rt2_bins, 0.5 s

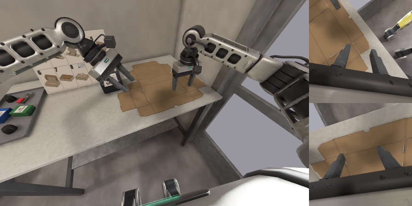R 483 -233 961, -1 0 -100, -15 99 0, 78. L 460 18 1030, -14 -59 -80, -80 54 -25, 47. Base. Head -12 48. Camera 117 -16 1280, 66 -14 -74, -21 -98 0

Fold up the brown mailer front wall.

0 157 151 109 128 128 134 81 140 143 112 100 157 178 171 128 128 128 128 128
